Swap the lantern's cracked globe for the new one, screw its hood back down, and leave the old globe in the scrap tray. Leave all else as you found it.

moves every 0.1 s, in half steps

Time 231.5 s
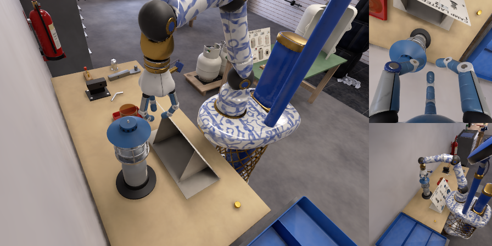C545 R494599355499600500541500409031t500475645i520511645m480512645e541533421

R590510481t500496501
R593512480
R593512478
R596514477
R595514479
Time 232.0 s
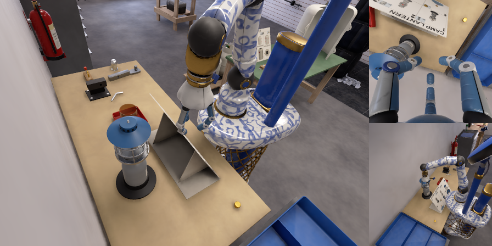C545 R517602350499600500541500409041t500471646i524514647m476514647e555529422

R593512478
R591510478
R591512479
R591512479
R593514480
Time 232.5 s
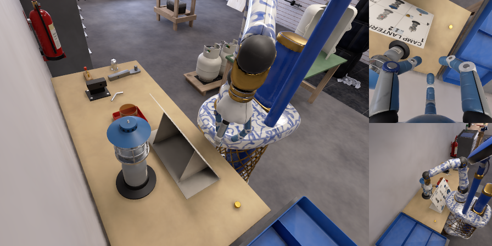C545 R544606344499600500541501409041t500471646i524514647m476514647e563528421

R593518480
R590522481
R586526482
R580540483
R573554483
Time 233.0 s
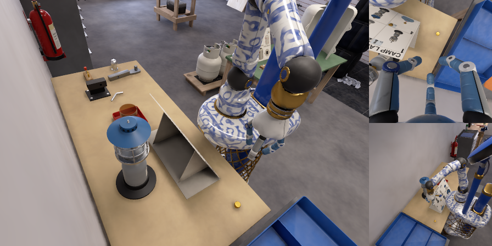C545 R568613339499600500541501409041t500471646i524514647m475514647e562529416

R558568485e467516455
R542582489
R524590494
R513594497
R504594499
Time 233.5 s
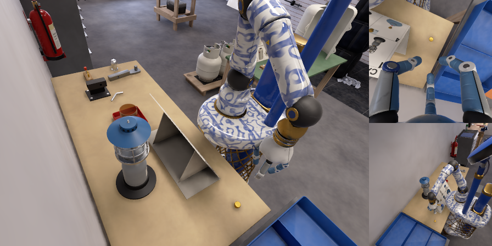C545 R579636336499600501541501409041t500471646i524514647m475514647e554534403

R500596500
R500596500
R499596498
R498594499
R498590501
